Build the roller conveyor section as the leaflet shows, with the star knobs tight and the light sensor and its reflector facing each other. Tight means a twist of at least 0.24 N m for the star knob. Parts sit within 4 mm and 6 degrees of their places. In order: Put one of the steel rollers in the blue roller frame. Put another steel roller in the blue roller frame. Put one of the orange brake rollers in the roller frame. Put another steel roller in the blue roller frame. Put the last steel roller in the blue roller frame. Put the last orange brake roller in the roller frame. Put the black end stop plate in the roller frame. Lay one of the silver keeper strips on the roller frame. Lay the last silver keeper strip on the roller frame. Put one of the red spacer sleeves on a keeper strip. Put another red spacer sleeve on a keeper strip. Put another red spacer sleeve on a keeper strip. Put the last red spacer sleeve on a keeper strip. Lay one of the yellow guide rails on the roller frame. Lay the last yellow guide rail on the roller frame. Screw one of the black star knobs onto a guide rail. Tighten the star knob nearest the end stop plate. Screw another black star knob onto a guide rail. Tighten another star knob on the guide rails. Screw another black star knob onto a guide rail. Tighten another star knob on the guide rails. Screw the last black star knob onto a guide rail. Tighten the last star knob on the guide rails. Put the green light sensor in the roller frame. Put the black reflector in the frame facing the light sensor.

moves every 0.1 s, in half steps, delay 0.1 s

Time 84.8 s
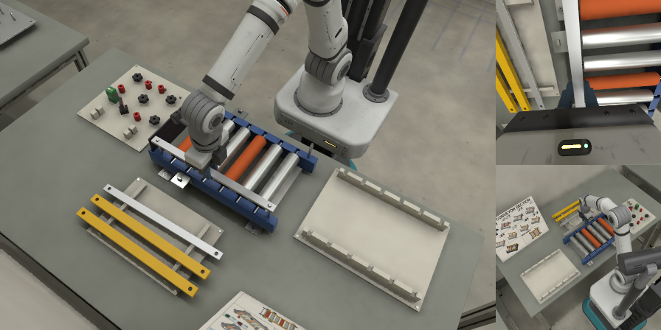C557 R480698371500600500555500584019e535593431

R500510500
R500508500
hold
hold
R502512501
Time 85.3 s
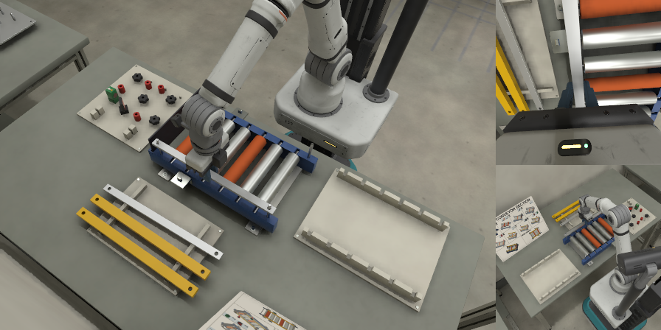C557 R480700371500600500555500584019e535593430

R502530501
R500540500
R500538500
R500530500
R500520500
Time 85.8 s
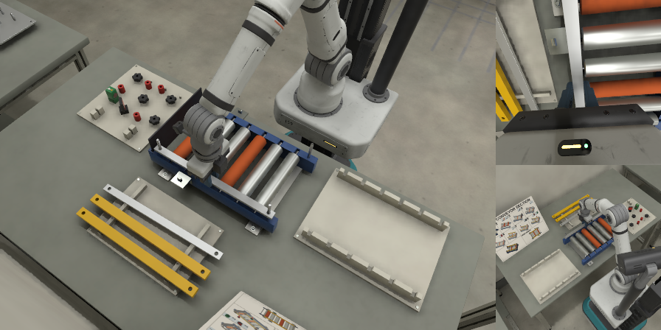C557 R481708371500600500555500584019e532595427

R500510500
hold
hold
R499500502502500501513
hold
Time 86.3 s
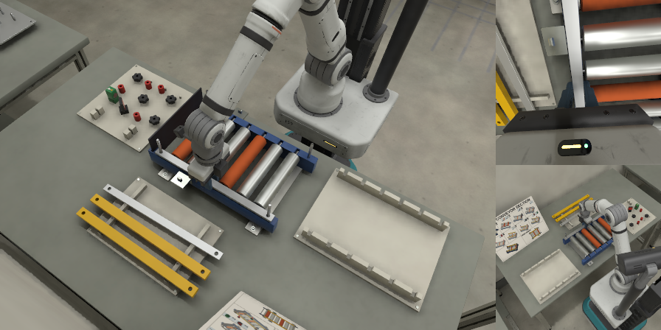C557 R481711371500600500555500584019e531596426

hold
R500500500
hold
hold
R502498501
R502488501
